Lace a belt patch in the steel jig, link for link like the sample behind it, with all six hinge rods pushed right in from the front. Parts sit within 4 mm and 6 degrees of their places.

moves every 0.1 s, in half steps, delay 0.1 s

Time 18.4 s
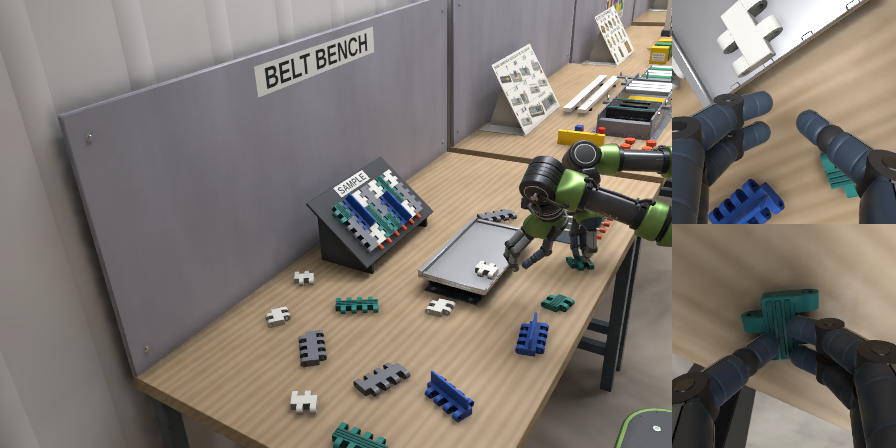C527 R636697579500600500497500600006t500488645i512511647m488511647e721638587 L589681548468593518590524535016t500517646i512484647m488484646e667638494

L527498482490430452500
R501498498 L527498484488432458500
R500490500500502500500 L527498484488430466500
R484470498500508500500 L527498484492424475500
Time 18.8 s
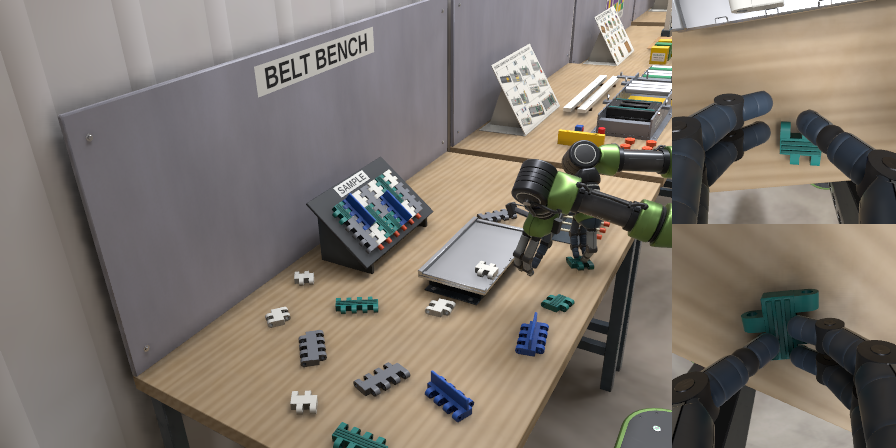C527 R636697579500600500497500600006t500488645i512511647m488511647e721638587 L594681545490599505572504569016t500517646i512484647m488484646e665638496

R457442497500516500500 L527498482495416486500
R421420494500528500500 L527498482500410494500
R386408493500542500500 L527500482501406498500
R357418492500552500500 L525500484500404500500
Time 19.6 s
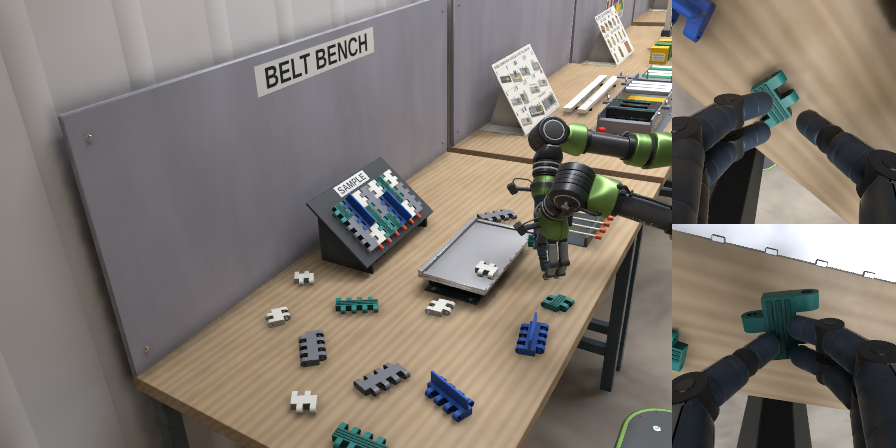C527 R605679577501600500535500594006t500488645i512511647m488511647e697632588 L602681540500600499481501598016t500517646i512484647m488484646e683637487

R401498493501538502500 L524544486501418502500
R437506496501524502500 L520550489501436502500
R469516498 L514546493501456502500
R490518499499506502500 L509530496501476502500
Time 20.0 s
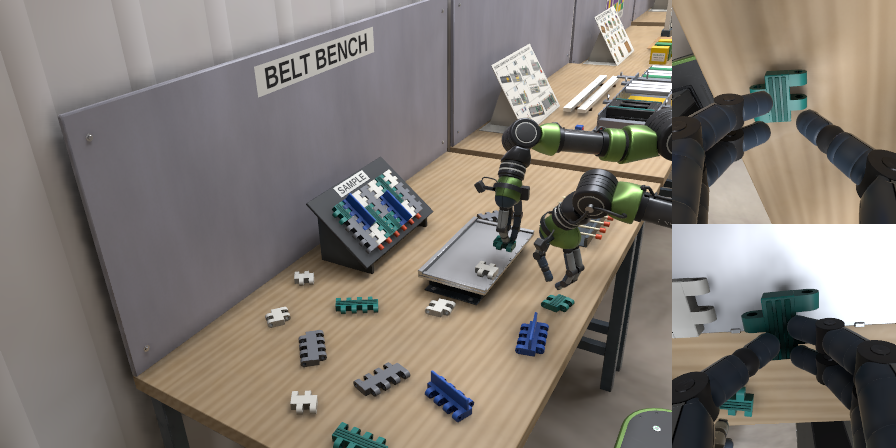C527 R587678576501600500556499583006t500488645i512511647m488511647e682626588 L605687537500600499438501579016t500517646i512484647m488484646e691634481

L504516499499488502500
hold
R502500501499500502500
L502498501500500500500
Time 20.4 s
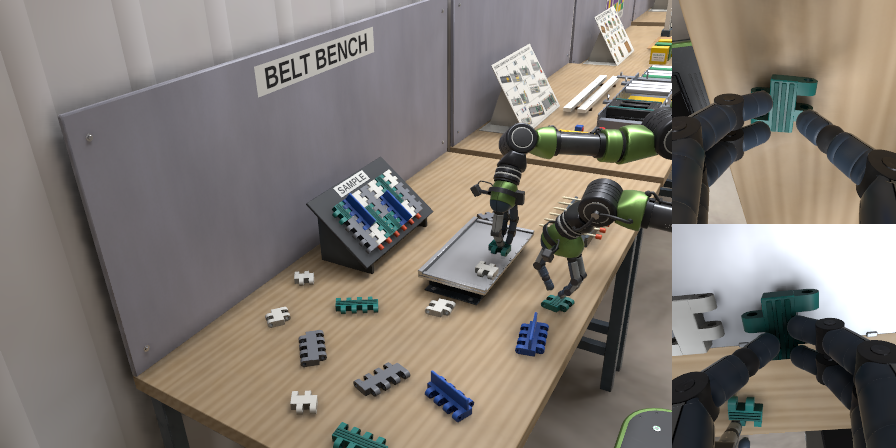C527 R585680576501600500558500581006t500488645i512511647m488511647e681625587 L606691537500600500430500572016t500517646i512484647m488484646e692634479

hold
L504500499
R504498501 L504506499
L506512500501500498500
R504502501 L506520500
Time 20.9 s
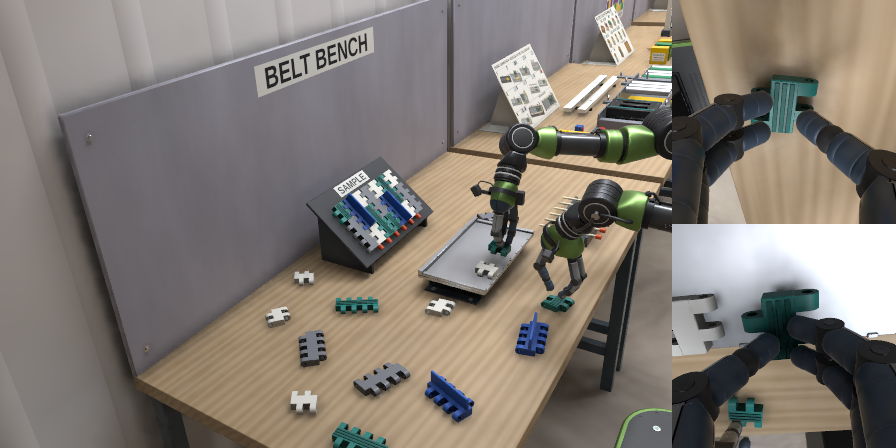C527 R585680576500600500558500581006t500488645i512511647m488511647e682625587 L606691537500600500430500572016t500517646i512484647m488484646e692634479

R504508501 L504524499
R504514501500502500500 L502526499
R502516501 L502522501t500496500i500504500m500504500
R502516501 L502518501t500495500i500505500
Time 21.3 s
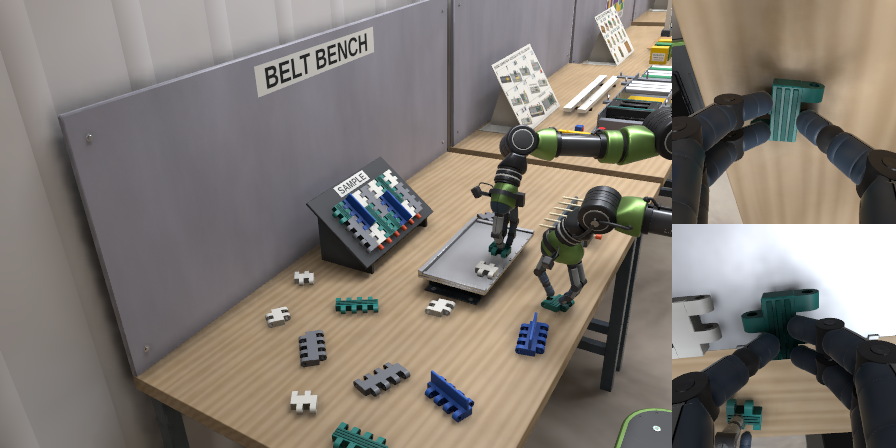C527 R585682576500600500558500581006t500488645i512511647m488511647e682625588 L606695537501600500430500572016t500517646i512484647m488484646e692634479

R502516501 L502512501t500495500i500505500m500504500
R502514501 Lt500495500i500505500m500505500
R502510501t500516492 Lt500500499i500505500
R502506501t500512495i500490496m500490496 Lt500501500i500506500m500499500
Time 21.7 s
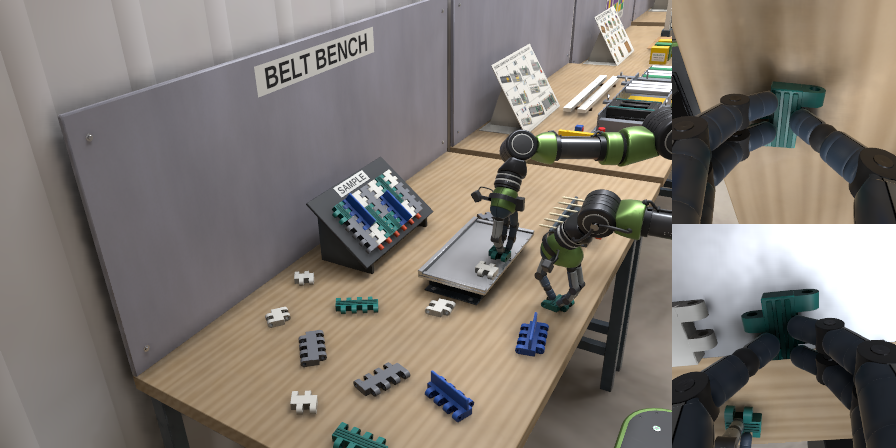C527 R585685576500600500559500581006t500488645i512511647m488511647e682625588 L606697537500600500430500572008t500512646i512487647m488488647e692634479

Rt500504498i500496498m500496498 Li500507500m500499500
Rt500498500i500501499m500501499 Li500507499
Rt500497500i500502499m500502499 Lt500496498i500504498m500503499
Lt500489495i500508496m500508497
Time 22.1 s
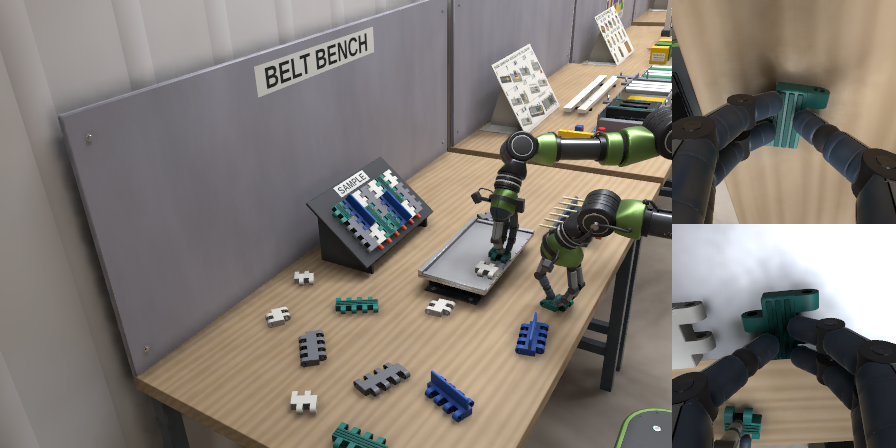C527 R585685576500600500559500581006t500488645i512511647m488511647e682625588 L606697537500600500430500571009t500515646i512491648m488488647e692634479

Lt500484493i500512494m500513495
Lt500483492i500514494m500512495
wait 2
R502490501 L502498501
R503482503 L498488501500504500500
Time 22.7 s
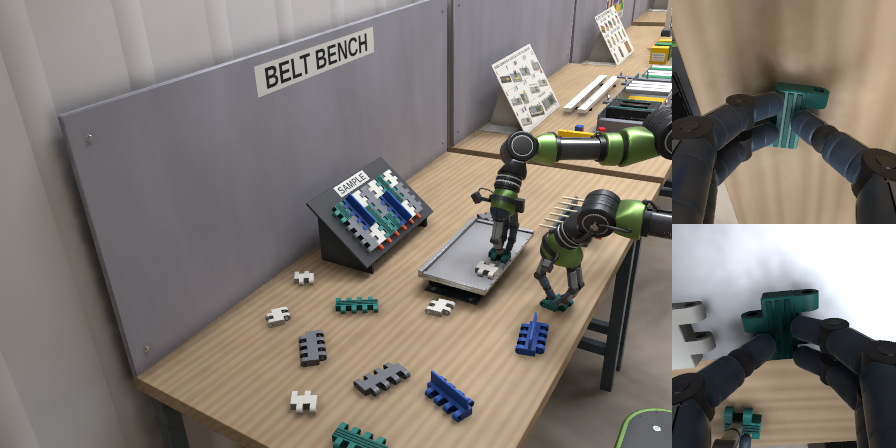C527 R585685576500600500559500581011t500485645i512513646m488513646e682625588 L606697537500600500430500572006t500513645i512490647m488490646e692634479

R510474511500502500500 L480464511500514500500
R520472526500506500500t500497500i500503500m500503500 L459440522500528500500
R539476556500514500500 L426418538500548500500
R557486583500522500500t500498500 L399410552500566500500
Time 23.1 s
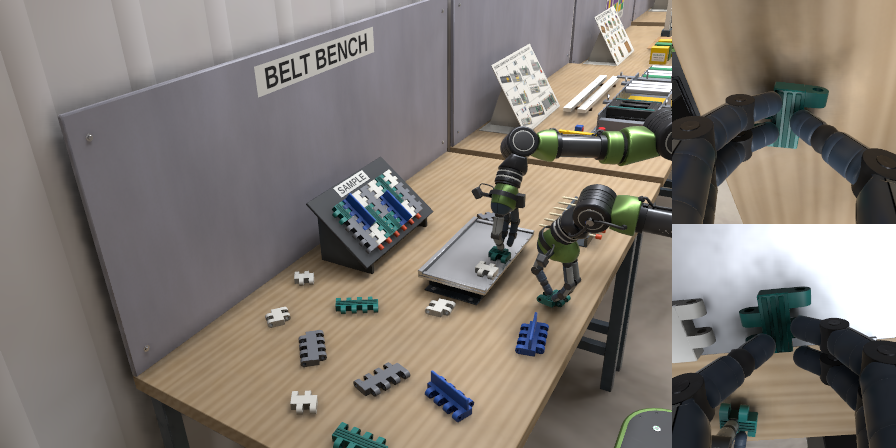C527 R586682578500600500559500580012t500485645i512514646m488514646e683626588 L604693538501600500435500576006t500513645i512490647m488490646e690635482

R573496608500528500500 L378410563500580500500
R582498621500532500500 L368420569500588500500
R588500629501532498500 L364442570502592501500
R590498629502532499500 L362464569502592501500
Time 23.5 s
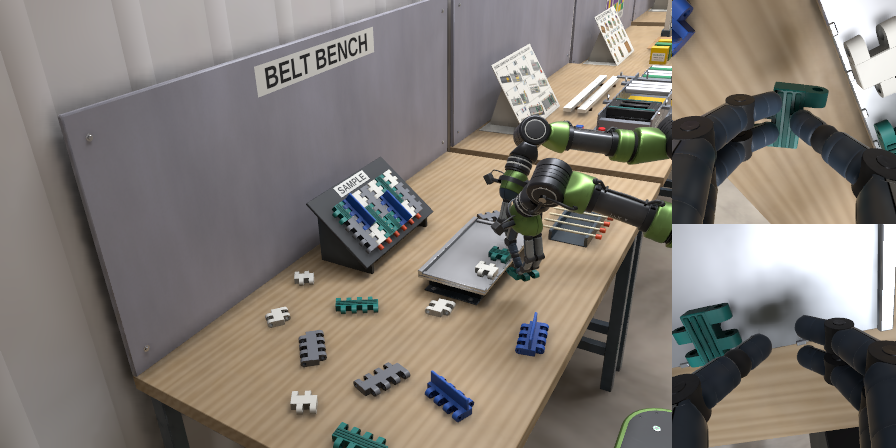C527 R594681590500600499568501573016t500483645i512516646m488516646e694631592 L588681546501600499464501593006t500513645i512490647m488490646e668638494

R590498629502534499500 L362480569502592501500
R588498629502534501500 L364490568502590501500
R588500629500534500500 L372494564502584501500
R588500629501534498500 L385498559500576500500
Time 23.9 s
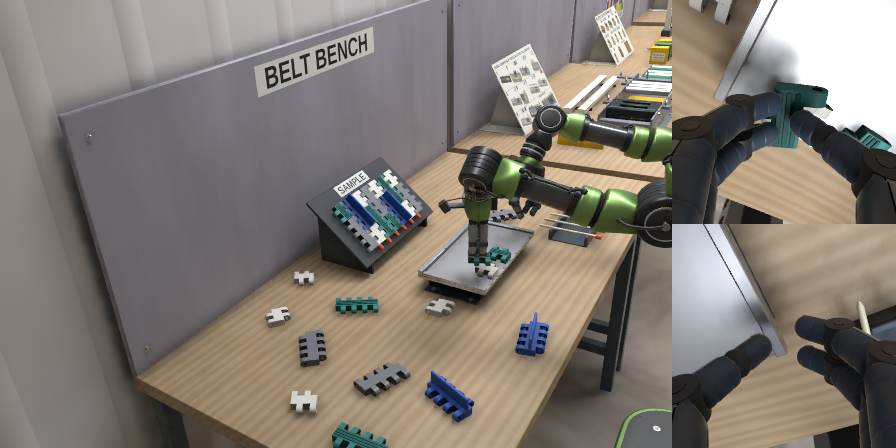C527 R610680614500600500582500557016t500483645i512516646m488516646e706635595 L563675559500600499521501598006t500513645i512490647m488489646e637632508

R590500629501534498500 L414508546500558500500
R587500626502532499500 L444522531500538500500
R582504614502530499500 L474528514502520501500
R569510599502526499500 L490526506
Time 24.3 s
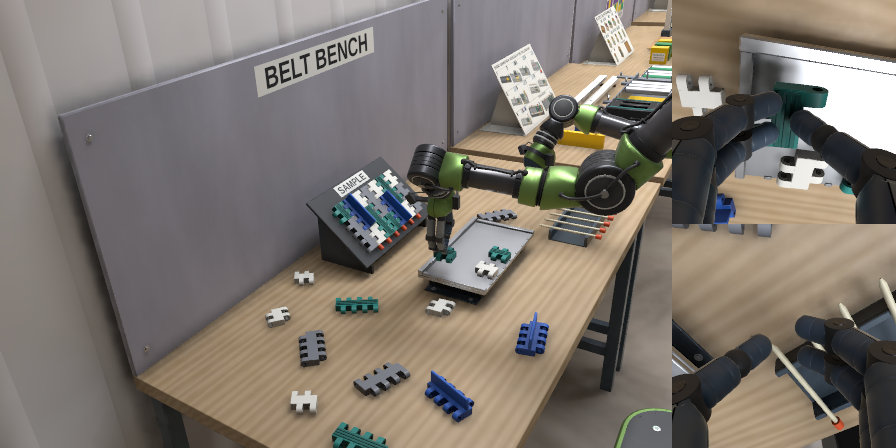C527 R624681635500600499591500541016t500483645i512516646m488516646e713636596 L546677567501600499554500584006t500513645i512490647m488489646e616620517

R552516571502518499500 L498516499
R532520544502512501500
R517516521
R508508508500502500500
